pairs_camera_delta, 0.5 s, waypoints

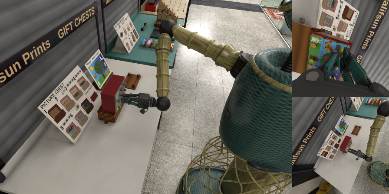R -126 8 1172, -98 -13 17, -1 -75 -66, 9. Base. Camera 987, 5 -75 -66

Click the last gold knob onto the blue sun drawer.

position x=-4 y=-8 z=+5 rotation rx=+0.3 ry=-1.9 rz=+3.3 grip=-9 | base forward=+0 left=+0 turn_left=+0.0
